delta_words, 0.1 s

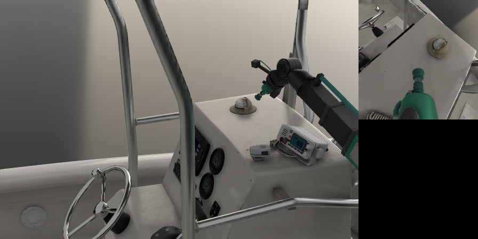R 295 796 1997, -44 76 49, 36 -35 87, 40. Camera 2114, 1 41 91, 100 -2 0

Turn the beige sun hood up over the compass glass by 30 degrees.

R right 10 down 12 away 50 tipnear 1 cw 4 tipleft 3
